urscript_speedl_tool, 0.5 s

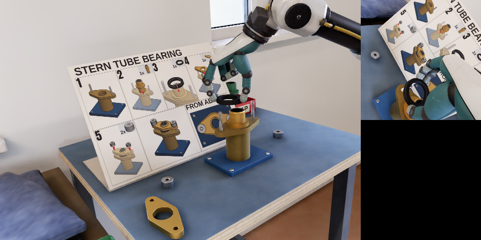R 90 204 685, 0 100 0, -91 0 42, 50, tips 16 14 125, 24 79 125, 6 80 125, -10 43 56, -22 42 51. Base. Camera 383, -3 34 94, 100 9 0

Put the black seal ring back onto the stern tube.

speedl(in_tool([-0.066, -0.012, 0.019, 0.00, -0.01, 0.44]), a=5)
rq_move(162)
set_thumb([0.000, 0.000, 0.000])
set_index([0.000, 0.000, 0.000])
set_middle([0.000, 0.000, 0.000])
set_ring([0.000, 0.000, 0.000])
set_little([0.000, 0.000, 0.000])
set_base([0.000, 0.000, 0.000])
